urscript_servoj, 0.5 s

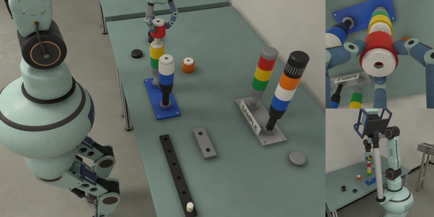R joints -11 -6 120 -2 58 -33, 332 63 280, 0 0 -100, 70 71 0, 41, tips 0 -29 146, 23 14 146, -26 16 146. Torso joints 282. Base. Camera 132 -787 804, 17 66 -73, 97 -24 1
servoj([-0.1953, -0.1013, 2.0983, -0.0343, 1.0174, -0.5794])
rq_move(181)
set_thumb([0.000, -0.029, 0.146])
set_index([0.023, 0.014, 0.146])
set_middle([-0.026, 0.016, 0.146])
set_torso([0.282])
set_base([0.000, 0.000, 0.0000])

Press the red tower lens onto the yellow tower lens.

servoj([-0.2030, -0.0603, 2.1639, -0.0371, 0.9111, -0.5670])
rq_move(207)
set_thumb([0.000, 0.003, 0.129])
set_index([-0.014, -0.008, 0.118])
set_middle([0.013, -0.008, 0.119])
